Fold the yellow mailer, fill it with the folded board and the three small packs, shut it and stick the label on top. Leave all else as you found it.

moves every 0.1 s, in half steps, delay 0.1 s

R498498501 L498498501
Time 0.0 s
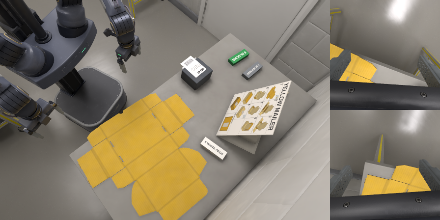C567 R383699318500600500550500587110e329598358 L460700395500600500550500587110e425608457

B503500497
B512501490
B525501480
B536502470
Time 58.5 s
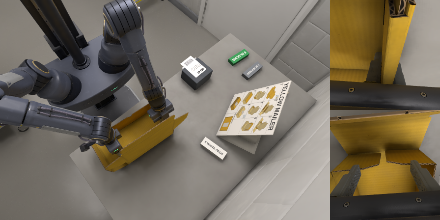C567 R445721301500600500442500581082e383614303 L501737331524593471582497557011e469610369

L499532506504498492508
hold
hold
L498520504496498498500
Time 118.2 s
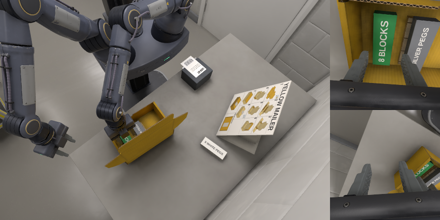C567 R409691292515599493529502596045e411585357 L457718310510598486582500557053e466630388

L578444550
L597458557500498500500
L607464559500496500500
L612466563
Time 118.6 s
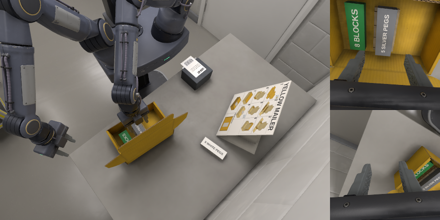C567 R409691292515599493529502596045e411585357 L474706320510598485581501558064e471611396

L611468561502496499500e546438530
L611468561502496499500e546446530
L611466561502496499500e554448530
L608468561500496500500e558452529
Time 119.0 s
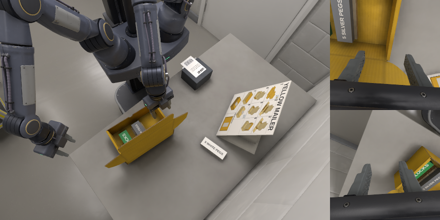C567 R409691292515599493529502596045e411585357 L501699335510599486580500560064e485593405

L610468557500494500500e560458528
L611468546503494500500e559466521
L615470532503494500500
L608480501502492499500
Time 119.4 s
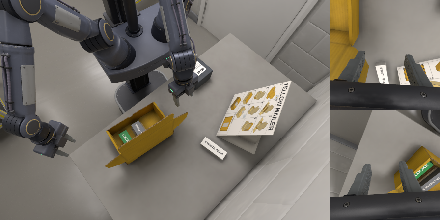C567 R409691292515599493529502596045e411585357 L522693344510599487577501563064e495586409

L599492469502492499500
L584510438500492500500
L570526415500492500500
L561536402500492500500
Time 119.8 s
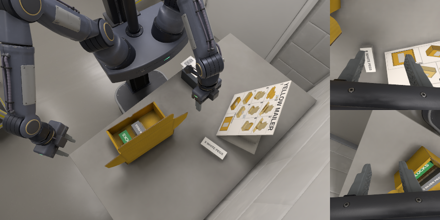C567 R409691292515599493529502596045e411585357 L542693335510599488574500568064e507589402

L558542397500494500500
L551548402498494501500
L541554409498492501500
L517566426498488501500
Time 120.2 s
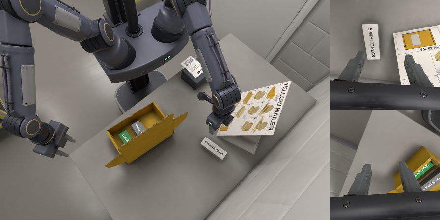C567 R409691292515599493529502596045e411585357 L554703313510599490570500571064e516606384

L493574448500486500500e499590452
L484562469500488500500
L482546484498492501500
L491522495497494500500
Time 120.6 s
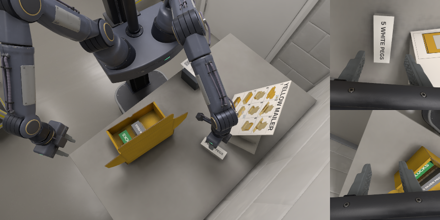C567 R409691292515599493529502596045e411585357 L553717303511599492563499577064e518624373

hold
hold
L500500503
L500502503
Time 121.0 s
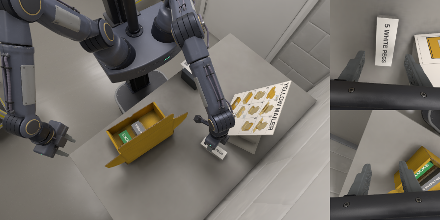C567 R409691292515599493529502596045e411585357 L552719302511599491562500579064e517626373

L503512503
L504526502
L504546502
L504558502
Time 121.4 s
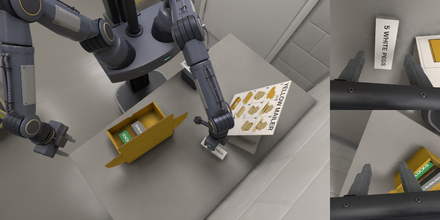C567 R409691292515599493529502596045e411585357 L553724302511599491562500578064e518630371

L504562502
L503552500
L501538502
L501520502
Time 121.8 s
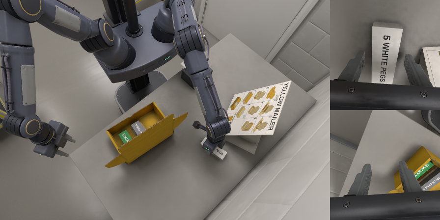C567 R409691292515599493529502596045e411585357 L553736302511599492562500579064e520637369

L501508504
hold
L500498503
L498498501500500500495
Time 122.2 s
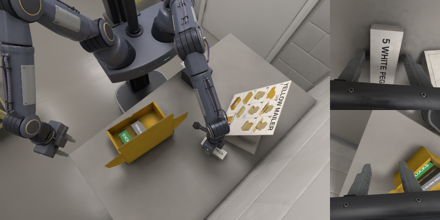C567 R409691292515599493529502596045e411585357 L554737302511599491562500579064e520639369

hold
hold
L503500503
hold
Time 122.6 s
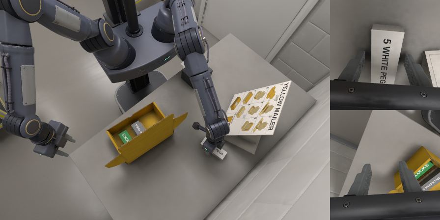C567 R409691292515599493529502596045e411585357 L553738302511599492562500579059e520639369

L500498503500500500495
hold
L500498503498500501495
hold
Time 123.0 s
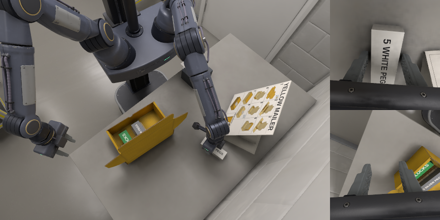C567 R409691292515599493529502596045e411585357 L553738302511599492562500579049e520639369

L501498502500500500495
hold
L500498503500500500495
hold
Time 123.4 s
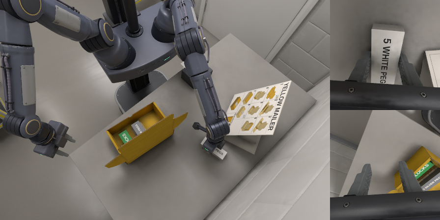C567 R409691292515599493529502596045e411585357 L553738302511599491562500579041e520639369

L501498504500500500495
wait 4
L500488503
L500472503
L503446500
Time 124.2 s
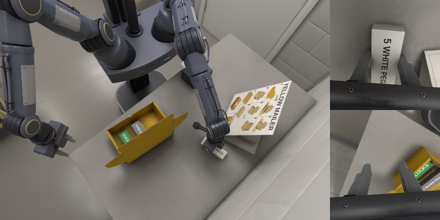C567 R409691292515599493529502596045e411585357 L554737302511599492562500579041e520638369

L506424501500504500500
L510404502500510500500
L509396511500512500500e498438523
L498402533500510500500e484424531
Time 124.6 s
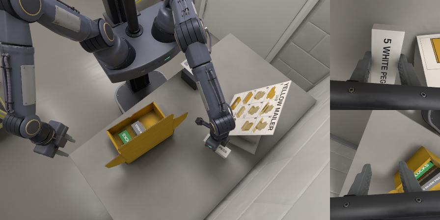C567 R409691292515599493529502596045e411585357 L555722302511599491565500576041e520628372

L485408557500508500500
L467422582500506500500
L458432600
L452440608
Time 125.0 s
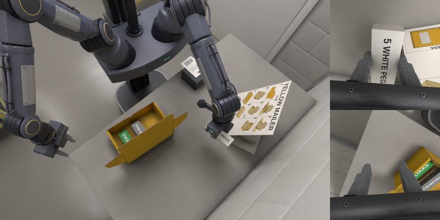C567 R409691292515599493529502596045e411585357 L552703313510599490569500572041e515609382

L448444606
L436460601e452436579
L423478592e447452573
L410500583502502499500e444468565
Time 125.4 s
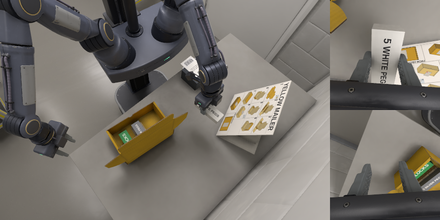C567 R409691292515599493529502596045e411585357 L540692334510599489570501572041e506590400

L398514577e444478557
L396520571501502502500e441486551
L396522566501504502500e442492546
L401528541500506500500
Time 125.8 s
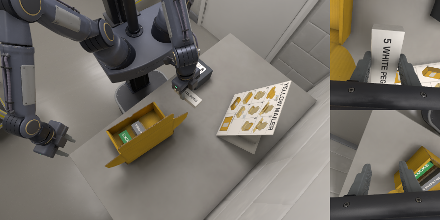C567 R409691292515599493529502596045e411585357 L519694351510599490571500571041e494585413

L410532505500508500500
L415538461501512502500
L424542428500514500500
L431542414498514501500
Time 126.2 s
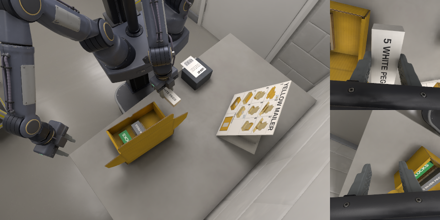C567 R409691292515599493529502596045e411585357 L499701352510599490575499566041e483589414

L438540416498516501500
L453528438498512501500
L470518458498508501500
L485508479
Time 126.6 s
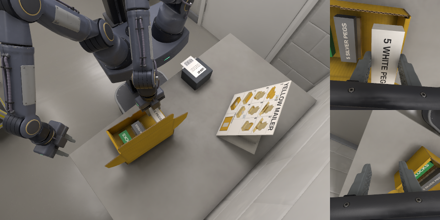C567 R409691292515599493529502596045e411585357 L484710334508599489582499558041e477602400

hold
hold
hold
L504508499
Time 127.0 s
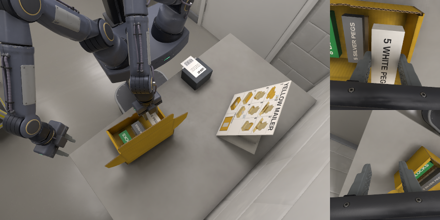C567 R409691292515599493529502596045e411585357 L483711332508599489582500557041e477603399

L506522495
L506542492
L506560492
L505572496
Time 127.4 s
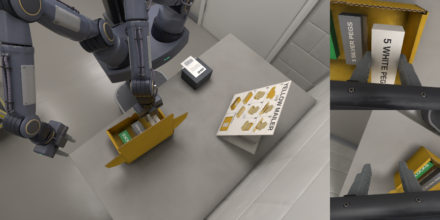C567 R409691292515599493529502596045e411585357 L484716331508599489582500557041e477606396

L501574502e490548469
L500566503e489544475
L500554503e493538480
L501534502
